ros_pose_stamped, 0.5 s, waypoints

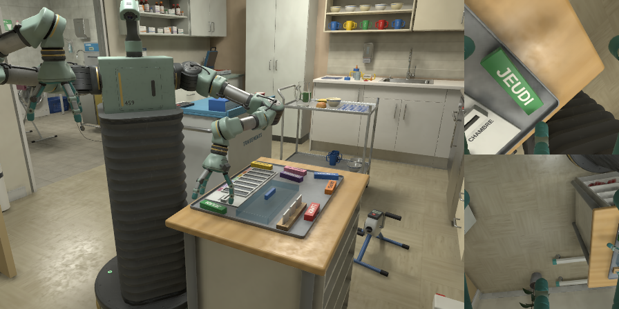R 374 -254 392, 0 0 -100, 0 100 0, 142, tips 0 -82 147, 71 41 147, -71 41 147. L 415 169 76, 19 -31 -93, 48 -80 36, 138, tips 0 77 147, 67 -39 146, -66 -38 146. Base. Camera 1453 -160 584, -88 35 -31, 37 93 0
right_pose: {position: {x: 0.3742, y: -0.2540, z: 0.3917}, orientation: {x: 0.000, y: -1.000, z: 0.000, w: 0.001}}
right_gripper: {position: 0.1421}
right_thumb: {thumb_x: 0.0000, thumb_y: -0.0818, thumb_z: 0.1467}
right_index: {index_x: 0.0707, index_y: 0.0408, index_z: 0.1467}
right_middle: {middle_x: -0.0707, middle_y: 0.0408, middle_z: 0.1467}
left_pose: {position: {x: 0.4153, y: 0.1687, z: 0.0755}, orientation: {x: 0.947, y: 0.264, z: 0.049, w: 0.175}}
left_gripper: {position: 0.1380}
left_thumb: {thumb_x: 0.0000, thumb_y: 0.0774, thumb_z: 0.1466}
left_index: {index_x: 0.0667, index_y: -0.0385, index_z: 0.1464}
left_middle: {middle_x: -0.0663, middle_y: -0.0383, middle_z: 0.1464}
base: {forward: 0.0000, left: 0.0000, turn_left: 0.000}

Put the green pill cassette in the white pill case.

right_pose: {position: {x: 0.3743, y: -0.2541, z: 0.3916}, orientation: {x: 0.000, y: -1.000, z: 0.000, w: 0.001}}
left_pose: {position: {x: 0.4060, y: 0.1612, z: 0.0389}, orientation: {x: 0.948, y: 0.260, z: 0.049, w: 0.175}}
left_gripper: {position: 0.1221}
left_thumb: {thumb_x: 0.0000, thumb_y: 0.0699, thumb_z: 0.1466}
left_index: {index_x: 0.0598, index_y: -0.0349, index_z: 0.1474}
left_middle: {middle_x: -0.0595, middle_y: -0.0347, middle_z: 0.1475}
